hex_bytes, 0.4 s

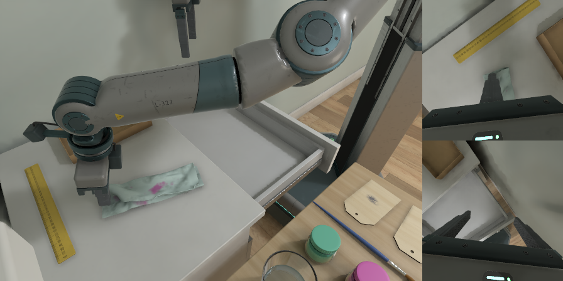R -86 357 831, 0 100 0, 11 0 99, 128. L -253 476 320, -21 98 2, -19 -7 98, 0. Camera 1268, -3 69 72, 100 4 0

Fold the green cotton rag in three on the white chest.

8048038038008008000008097DD7CD8287EB7EBBBF
